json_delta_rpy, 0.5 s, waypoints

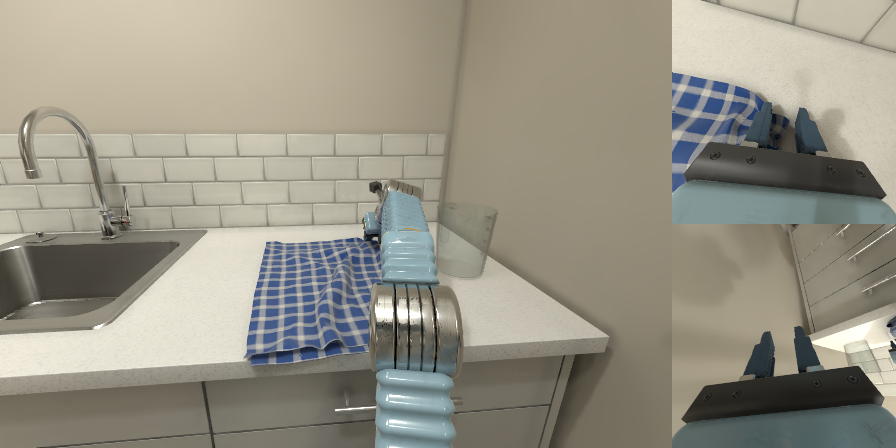R 306 139 990, 37 53 -76, -82 58 0, 30. L 154 833 933, -4 76 -65, 100 5 0, 35. Camera -20 95 1204, 9 95 -29, 100 -9 0

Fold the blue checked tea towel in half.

{"right": {"position": {"x": -0.1, "y": 0.1, "z": 0.0}}, "left": {"position": {"x": -0.4, "y": 4.3, "z": -3.5}, "rotation": {"roll": 0.0, "pitch": 0.1, "yaw": 0.0}, "grip": 0.00}}
